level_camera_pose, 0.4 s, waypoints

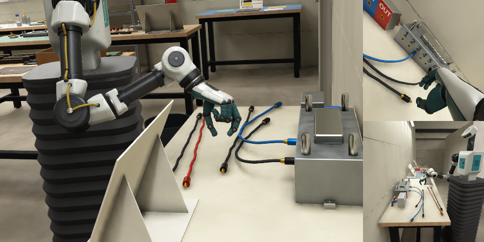R 74 410 1215, 2 98 -18, 97 -6 -23, 27, tips 15 26 124, 24 68 125, 6 68 125, -10 40 66, -22 39 59. Base. Camera 521, -3 29 96, 100 9 0
R519603554502598482597494477027t500500500i500500500m500500500r500500500l500500500 B500500500

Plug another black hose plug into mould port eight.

R519626554502598481598494480027m500501500
